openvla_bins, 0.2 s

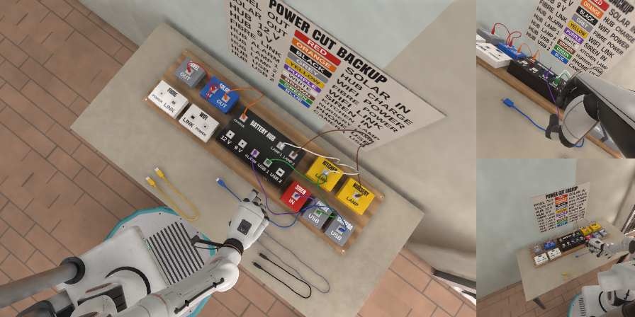R 30 167 1175, 11 -14 98, 52 -84 -17, 11, tips 25 44 154, 25 90 157, 9 62 106, -14 57 94, -30 56 85. Base. Camera 1277, 0 -15 -99

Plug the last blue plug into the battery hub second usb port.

106 116 139 131 108 136 19 128 128 128 128 128 128 128 128 128 128 128 128 128 128 128 128 128 128
